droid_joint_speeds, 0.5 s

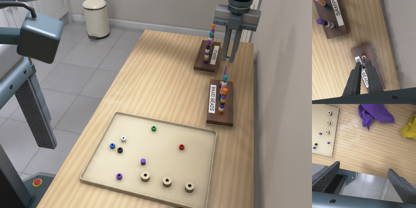R joints 120 56 -89 114 -63 107 -118, 479 -311 369, 0 0 -100, 0 -100 0, 128. L joints 92 36 -89 58 -90 92 -80, 764 366 150, 0 0 -100, 98 -21 0, 15. Torso joints 749. Base. Camera 669 -450 655, -13 72 -68, 98 18 0

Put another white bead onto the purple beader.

[0.00, 0.00, 0.00, 0.00, 0.00, 0.00, 0.00, 0.00, -0.15, 0.01, -0.02, 0.02, -0.05, -0.15, 0.00, 1.00, 0.000, 0.000, 0.000, 0.000]
